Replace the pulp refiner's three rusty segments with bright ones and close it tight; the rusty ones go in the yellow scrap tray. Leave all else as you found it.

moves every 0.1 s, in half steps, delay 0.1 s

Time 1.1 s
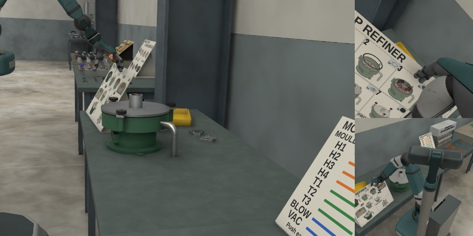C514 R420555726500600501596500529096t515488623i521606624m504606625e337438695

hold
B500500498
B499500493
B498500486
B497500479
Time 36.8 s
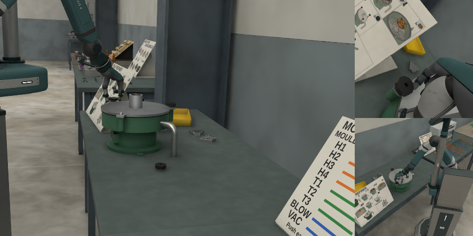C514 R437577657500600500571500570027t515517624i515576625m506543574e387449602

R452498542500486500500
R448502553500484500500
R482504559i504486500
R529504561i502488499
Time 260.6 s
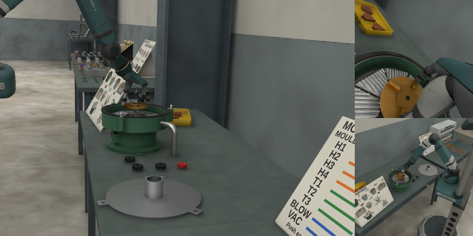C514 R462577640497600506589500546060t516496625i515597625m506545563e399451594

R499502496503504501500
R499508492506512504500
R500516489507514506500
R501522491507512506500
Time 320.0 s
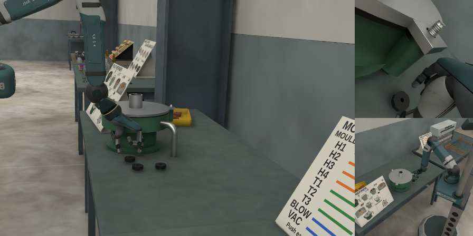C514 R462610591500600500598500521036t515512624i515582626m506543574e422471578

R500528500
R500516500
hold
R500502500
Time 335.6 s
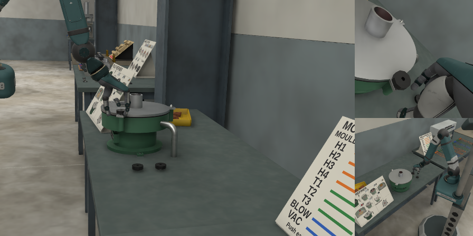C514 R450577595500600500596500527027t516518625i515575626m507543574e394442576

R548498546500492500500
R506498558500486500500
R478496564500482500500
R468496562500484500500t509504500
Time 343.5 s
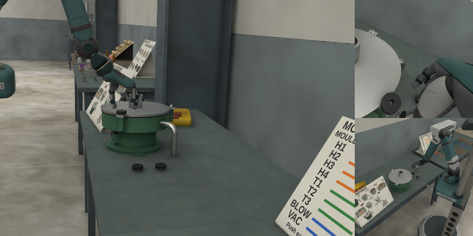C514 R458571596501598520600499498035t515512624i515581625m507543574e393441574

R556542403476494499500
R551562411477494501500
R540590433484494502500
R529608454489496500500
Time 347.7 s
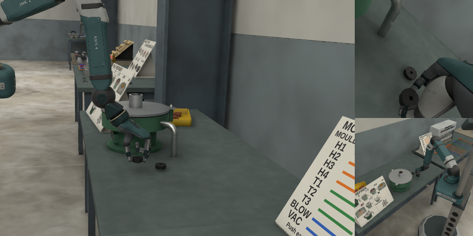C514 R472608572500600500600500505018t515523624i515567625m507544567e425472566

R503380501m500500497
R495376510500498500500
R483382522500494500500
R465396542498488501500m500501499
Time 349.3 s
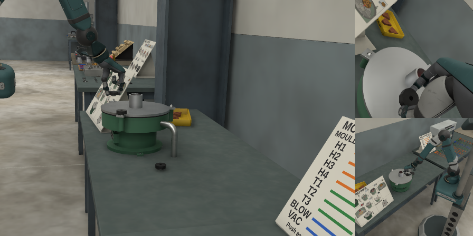C514 R442566633500600499581500559018t515523624i515567625m507545563e382438585

R487496632503476501500
R485500622503480501500
R488508606503484501500
R491520570502488499500
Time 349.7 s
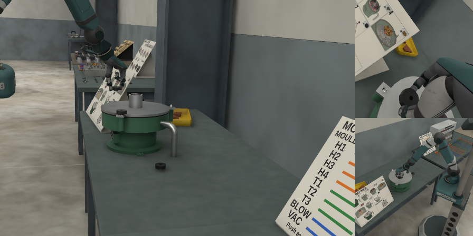C514 R440565657500600499571500571018t515523624i515567625m507545563e384442595

R493526537
R497520514
R498508505
hold
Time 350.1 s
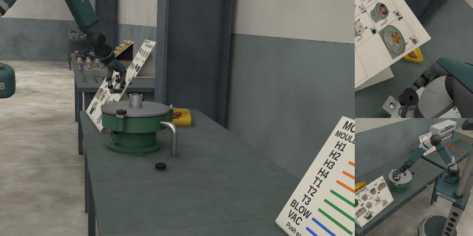C514 R440569664500600500568500573018t515523624i515567625m507545563e386447601

hold
hold
hold
R491512499
R484522498500498500500
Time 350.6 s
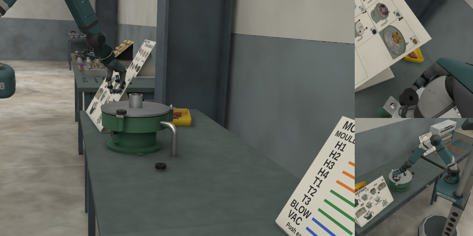C514 R439569665500600500568500573018t515523624i515567625m507545563e386447601

R486526497
R493524498
R499516498
R502510499
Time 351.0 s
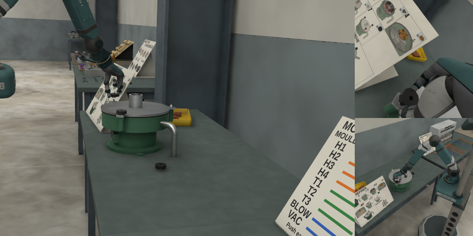C514 R437574664500600500567500574018t515523624i515567625m507545563e387448604

R501502502
R497502503500498500500
R496500501
R497500497
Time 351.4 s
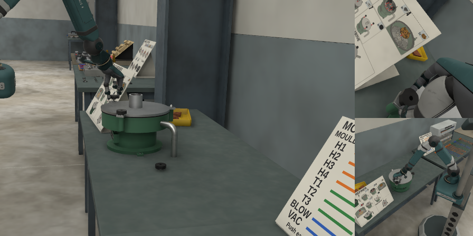C514 R437575664500600500567500574018t515523624i515567625m507545563e388449604

R498502494
R502502493500502500500
R502504495
R503502497
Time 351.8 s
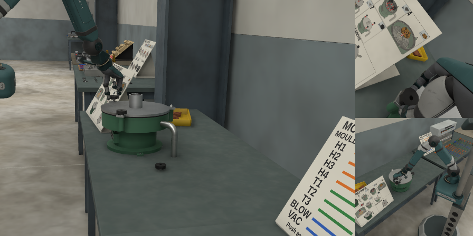C514 R437576664500600500567499574018t515523624i515567625m507545563e388449604

R502502499
R498504501
hold
hold
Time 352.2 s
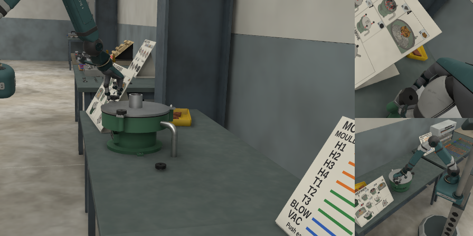C514 R437576664500600500567500574018t516523624i515567626m507545563e388450605

hold
Rt500515497i502485496
Rt500505499i501495499
Rt500499500i500501500
Rt500497500i500503500
Rt500495500i500504500
Rt499493500i500507500m500499505
Rt499497500m500498507
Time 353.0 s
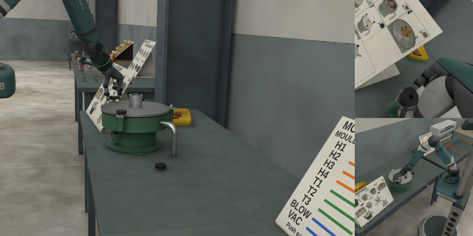C514 R437576664500600500567500574024t516519624i515572626m507544563e388450605

Ri500503500m500498507
R494500500500498500500m499500506
R467500504500494500500t500501500m499501504
R446500504500490500500m500501503
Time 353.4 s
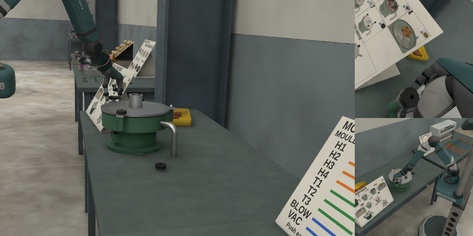C514 R436577664500600500567500575028t515517624i515576626m506543572e388450605

R473500487500498500500
R517502467500508500500
R547504456499514503500i500498499
R555506453499516503500
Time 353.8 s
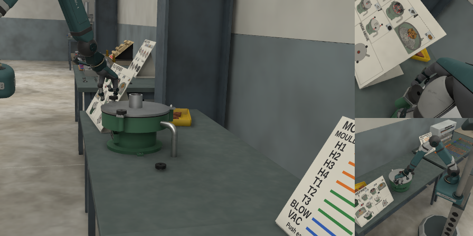C514 R433577662501600501567499575032t515518624i517585626m507543574e386448604

R556502489i499488499
R553498537500502500500i500492499
R522498556499494498500i500499500
R480498547500490500500
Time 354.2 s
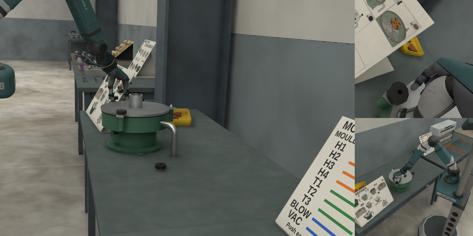C514 R443577663500600500570500571026t515518624i515573625m507543574e391451604

R453494540502486499500i500502501
R446496538502488499500t508505501
R444498505502492499500t510510500
R447500458t506510500
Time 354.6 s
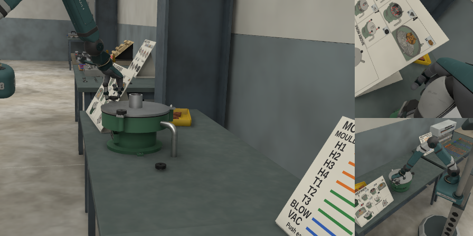C514 R434576670500600500564500577030t514514625i515576626m507543574e388451607

R484500442500506500500t501502500
R527500453500512500500t498499500
R550504459498514501500
R557504454499516503500i498494499
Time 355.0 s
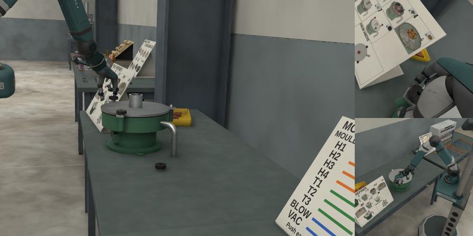C514 R433576662501600501567499575030t516519625i517583626m507543574e386448604

R561502487i498490499
R560500537i499492499
R521502558497494499500i500499500
R477502550499488498500
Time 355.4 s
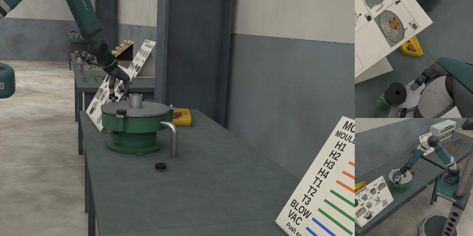C514 R444577663499600500571500571026t515518624i515574625m507543574e391451604

R451498541502486499500
R444498537502488499500t510504500i500501500
R442498506502492499500t513510500
R449498462t509511500
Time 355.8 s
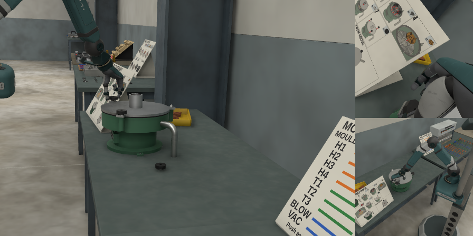C514 R434577670500600500564500577031t514514624i515575625m507543574e388452607

R483498440500506500500t501503500
R523500448501512502500t498500500
R550504457498516501500t497498500
R559502453498516501500i498492499
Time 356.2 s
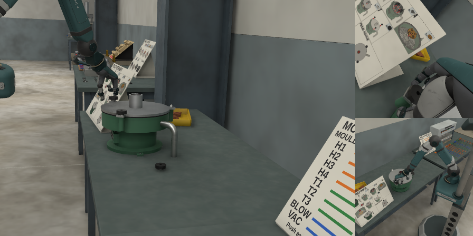C514 R433576662501600501567499574030t517519624i517584626m507543574e386448604

R563500486i498489499
R557498536i499493500
R519500559498494501500i500499500
R475500551500488500500i500502500
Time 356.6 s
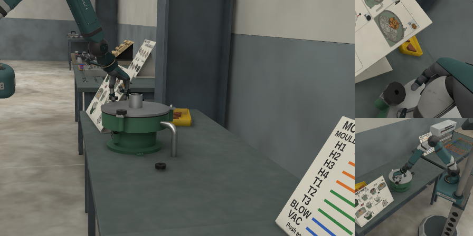C514 R444577663500600500571500571026t516518624i515574625m507543574e391451603

R450496543502486499500i500502500
R444498539502488499500t509504501
R443500507502492499500t511510501
R446504461t507511500
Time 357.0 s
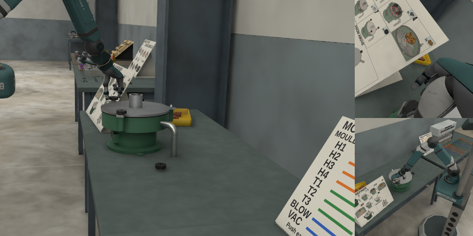C514 R434576670500600500564500577031t514513625i515576625m507543574e388451607

R480500439500506500500t501503500
R520498447500512500500t498500500
R547500456498516501500
R555500455499516503500i498492500
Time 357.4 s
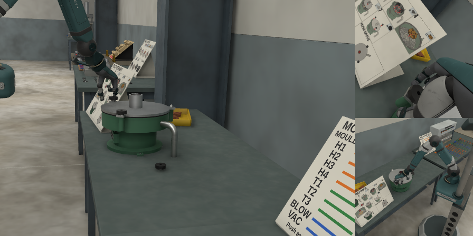C514 R432577662501600501566499575030t516519625i517585626m507543574e386448604

R561500485i498487500
R556502534t500499500i500490500
R522502560499494498500i500498500
R480500553500488500500i500502500
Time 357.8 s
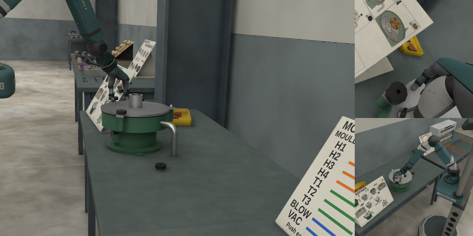C514 R443577663499600500571500571025t515518625i515573626m507543574e391450603

R453496544500486500500
R447498540502488499500t509505500
R445498507502492499500t511511500
R448498460t507511500
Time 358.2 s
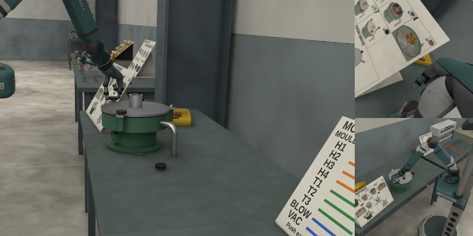C514 R434577671500600500564500577031t514514625i515576626m507543574e388452607

R482498438500506500500t501503500
R521500444500512500500t498499500
R548502453498514501500
R556502452498516501500i498492499
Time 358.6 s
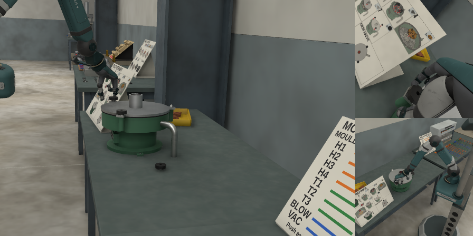C514 R432576662501600501567499575030t516519624i517585626m507543574e386448604

R561502487i498487499
R558504538i500491499
R522506560498494501500i500499500
R480504553500488500500i500502500
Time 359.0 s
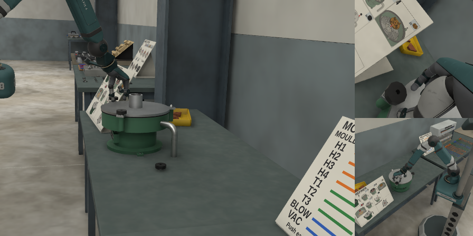C514 R444577663500600500571500571025t516518624i515573625m507543574e391451603

R455498544502486499500
R447500540502488499500t509504500
R442498506502492499500t512511500
R445498457t508512500
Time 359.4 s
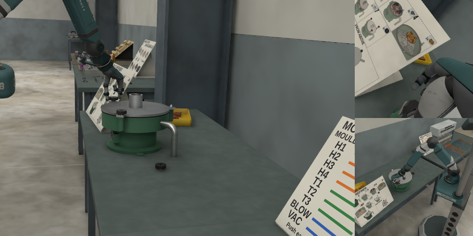C514 R435577671500600500564500577032t514513624i515576625m507543574e388452608

R481496435500506500500t501504500
R526498445500512500500t498499500
R553502454498516501500
R562502450498516501500i498491500
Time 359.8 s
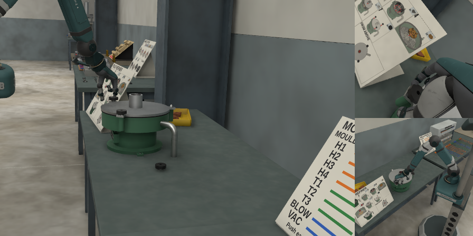C514 R433577661501600500566499575030t516519624i517585626m507543574e386448604

R562502482i498487500
R554504535i500493500
R520504561500496500500i500499500
R481500555500490500500i501502500
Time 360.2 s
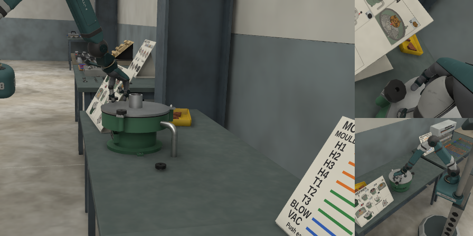C514 R444578662500600500571500571026t515518624i515573625m507543574e391451603

R453496544500486500500i500503500
R443496540502486499500t507503501
R441498508t511509501
R447502463t508511500
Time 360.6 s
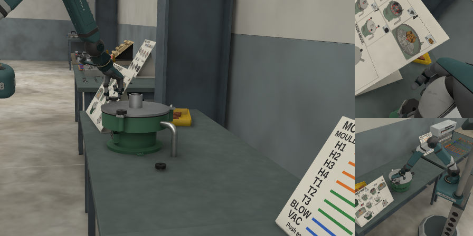C514 R435577670500600500564500577032t513513624i515576625m507543574e388452607

R483500440500506500500t502503500
R521496444500512500500t499500500
R548498453498516501500
R555498448498516501500t498499500i498489499
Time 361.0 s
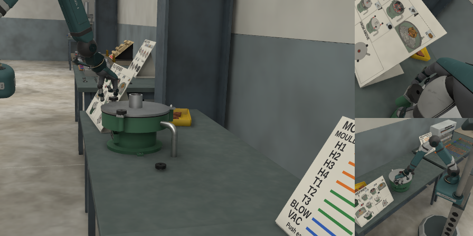C514 R433577661501600500567499574031t517519625i517587626m507543574e386448604

R537498458i499485499
hold
Ri500499500
Ri500503501
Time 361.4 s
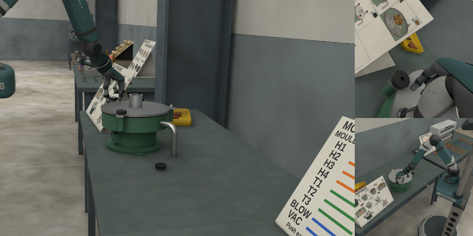C514 R439577655500600500571500570025t515518625i515573625m507543574e389448601

hold
Ri500502500
R513500516
R539500545
